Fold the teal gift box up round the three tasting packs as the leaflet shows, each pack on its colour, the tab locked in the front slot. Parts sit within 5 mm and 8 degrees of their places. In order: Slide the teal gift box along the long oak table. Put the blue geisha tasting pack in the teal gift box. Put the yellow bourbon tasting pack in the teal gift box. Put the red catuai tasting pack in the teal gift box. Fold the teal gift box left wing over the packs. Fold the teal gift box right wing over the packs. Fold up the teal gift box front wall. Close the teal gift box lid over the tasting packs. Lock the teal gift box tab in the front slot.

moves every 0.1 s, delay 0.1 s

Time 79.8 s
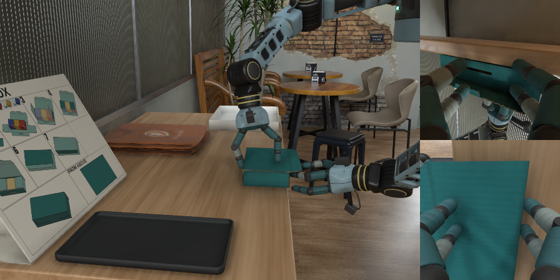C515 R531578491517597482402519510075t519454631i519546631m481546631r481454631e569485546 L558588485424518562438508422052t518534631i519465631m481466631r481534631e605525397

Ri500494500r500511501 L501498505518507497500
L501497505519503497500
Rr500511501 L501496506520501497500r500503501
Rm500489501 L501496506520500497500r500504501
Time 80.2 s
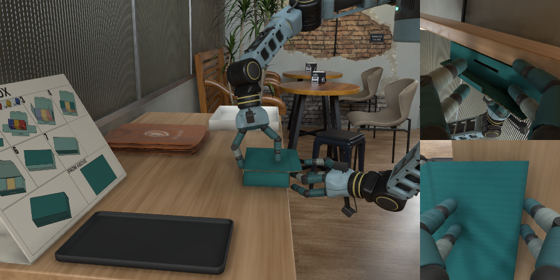C515 R531578491517597482402519510075t519454631i519545631m481545631r481454631e569485546 L559587486430507571432523431052t518534631i519465631m481466631r481532631e602525398

L500496507519497497500
Rm500490500 L499496506516493495500
Ri500495500m500490500 L498496506512488494500r500505500
L497495505510485493500
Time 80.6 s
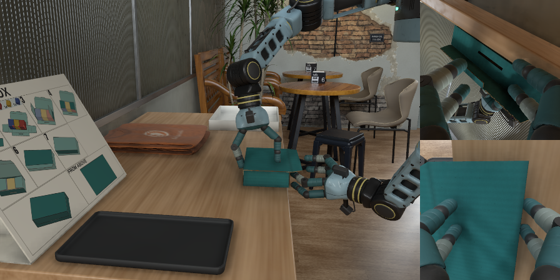C515 R531578491517597482402519510075t519454631i519545631m481545631r481454631e569485546 L559585488428495569435539435052t518534631i519465631m481466631r481532631e602528403

L497496504507484492500r500507500
L496497502500484493500
Ri500496500 L496499500493485493500r500508501
Rm500491500 L496501498489486494500r500509501
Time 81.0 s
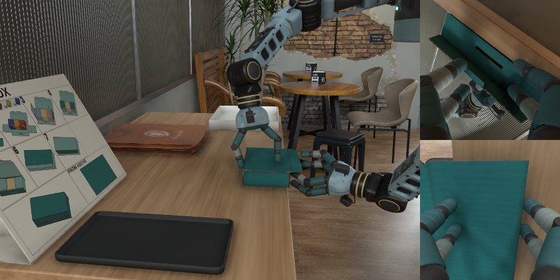C515 R531578491517597482402519510075t519454631i519545631m481545631r481454631e569485546 L558584489417495556449550430052t518534631i519465631m481466631r481531631e606530407

L496501498488488495500
Lr500510501
Rr500510500 L498501499495495498500r500511501
L499500499498498499500
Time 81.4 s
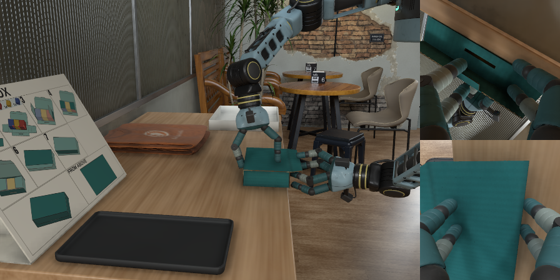C515 R531578491517597482402519510075t519454631i519546631m481546631r481455631e569485546 L557585488411506545462544418052t518534631i519465631m481466631r481531631e610531407

Lr500512501
L499500500r500511500
Lr500511500
Rr500509501 L498501500498500500500
L497503499495499500500r500510500
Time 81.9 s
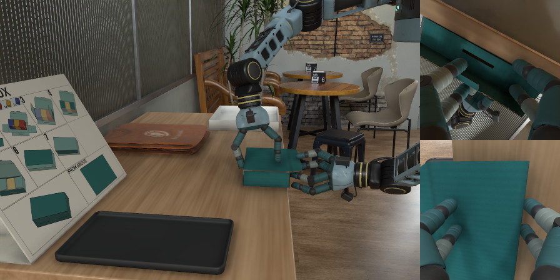C515 R531578491517597482402519510075t519454631i519546631m481546631r481455631e569485546 L557585488410507543464543417052t518534631i519465631m481466631r481534631e611531407

L497505498491499500500
L496507497488499500500
Rm500491499 L496508497487499500500
L496509497490498500500r500511501
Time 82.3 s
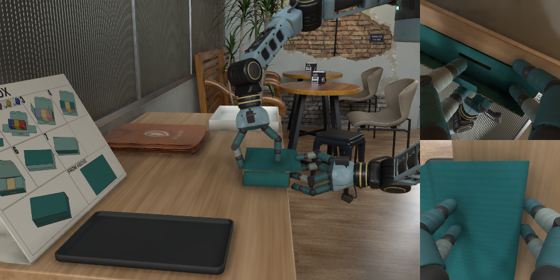C515 R531578491517597482402519510075t519454631i519546631m481546631r481455631e569485546 L556586487409510541465536413052t518534631i519465631m481465631r481533630e611531407

Ri500495500 L496510498493498500500m500501500
Rr500508501 L496509500496497499500m500502500r500512501
R501502500499499499500m500490500 L495509500497497498500m500503500
R499500500498500493500 L495508501496495498500m500504500
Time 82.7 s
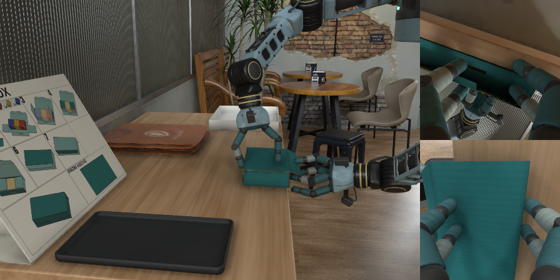C515 R532578490517597482402519510076t519454631i519547631m481546630r481455631e569485546 L556588486408513537467529410052t518534631i519465631m481463631r481533630e612532408

R498497500498500489500m500490501r500507501 L495507501495495498500m500505500
R499497500498500490500 L495506501495496498500m500506500
Rr500497500 Lm500506500r500510501
Rr500494499 Lm500507500r500508501
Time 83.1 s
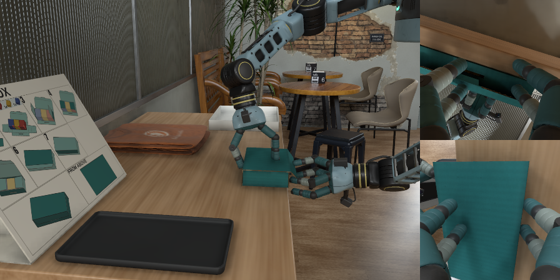C515 R531577491525595480404527510075t519454631i519546631m481546631r481461632e571489542 L555589487406514532472527408052t518534631i519465631m481463631r481537631e613533410

Rr500493499 Lr500506501
Lm500508500r500505501
Lr500504501
L496503499498499499500m500509500r500503501
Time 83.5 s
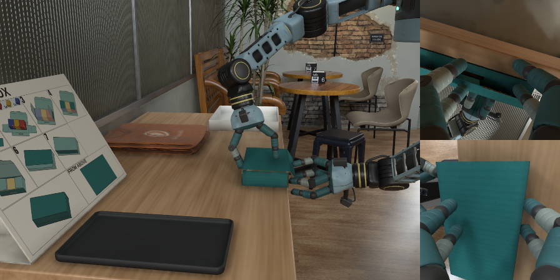C515 R531577491527594480405529510076t519454631i519546631m481546631r481455631e571489541 L555589487406515531473526407052t518534631i519465631m481463631r481539632e614533411

L495502499r500502500
L494502500497498499500
Rm500489501 L493502500496496498500m500510500r500501500
Ri500494501 L493502500495495498500r500500499
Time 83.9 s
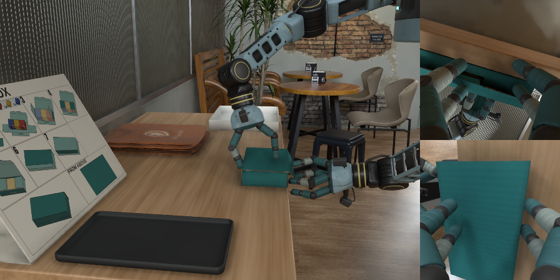C515 R531577491526594480405529510076t519454631i519547631m481547631r481454631e571489541 L555589487406516530474525407052t518534631i519465631m481464631r481538632e614533411

L493502500494494498500m500511500r500499500
R504500499 L493502500494494499500r500498500
Ri500492501 L494502500494494499500m500511500r500497500
R505501499500500500500m500487501 L495501501496494499500r500496500
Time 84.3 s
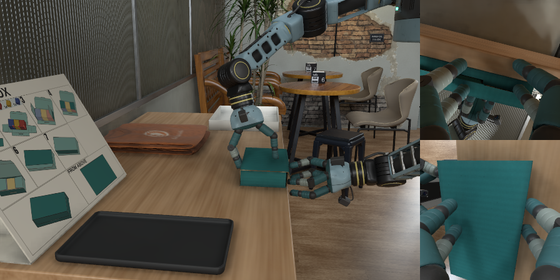C515 R530577491526594480405529510078t519454631i519548631m481548631r481454631e571489541 L554590486405518525479522405052t518534631i519465631m481466631r481539631e615533413

R505502499500500502500i500491501 L495502501498495499500r500494500
R506503499500500505500m500486500 L495502501500495499500e497502509
R506504499501499506500i500490500 L496503501501494498500
R507505499501499507500m500485500 L496503501502492497500r500499500
